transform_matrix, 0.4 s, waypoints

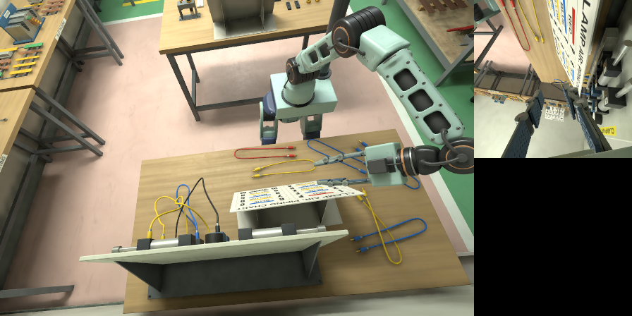R 506 -49 359, -24 -73 -65, 92 4 -38, 40. Base. Camera 740 -250 967, -46 -6 -89, 8 99 -11
matrix: -0.301 0.923 -0.239 0.506 0.688 0.037 -0.725 -0.049 -0.661 -0.382 -0.646 0.359; gripper: 0.040
base: 0.000 0.000 0.000

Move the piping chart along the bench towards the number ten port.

matrix: -0.357 0.898 -0.258 0.556 0.642 0.035 -0.766 -0.055 -0.679 -0.439 -0.589 0.299
